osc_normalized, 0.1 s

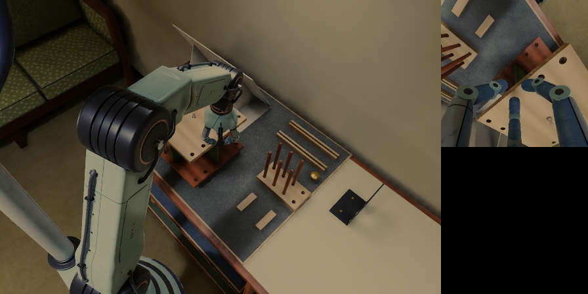R 447 161 1085, 1 6 -100, -27 96 5, 25, tips 0 -20 147, 18 10 146, -18 10 147. Base. Camera 62 -248 1876, 38 40 -83, 73 -69 0

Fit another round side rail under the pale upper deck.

[0.065, -0.126, -0.025, 0.000, 0.000, 0.000, 0.65, 0.000, 0.000, 0.000, 0.000, 0.000, 0.000, 0.000, 0.000, 0.000, 0.000, 0.000, 0.000]
